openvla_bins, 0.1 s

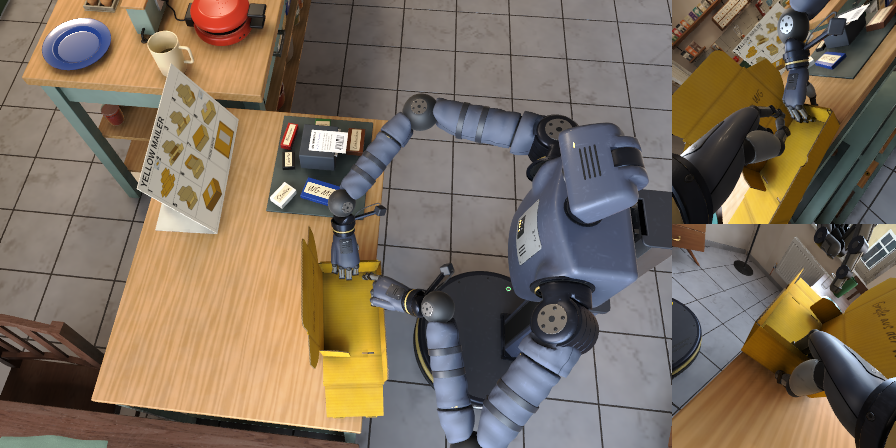R 44 123 1509, 3 44 90, 9 89 -44, 3, tips 16 42 122, 20 61 125, 4 60 124, -12 61 120, -28 60 109. L 121 182 1356, -12 33 94, 84 53 -8, 0, tips 32 -78 95, 29 -110 121, 5 -41 64, -10 -38 59, -22 -37 54. Base. Camera 2304, -3 -43 -90

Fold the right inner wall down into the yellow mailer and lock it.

128 128 128 128 128 128 0 128 128 128 128 128 128 128 128 128 128 128 128 128 128 128 134 118 136 126 127 119 0 128 128 128 128 128 128 128 128 128 128 128 128 128 128 128 128 128 128
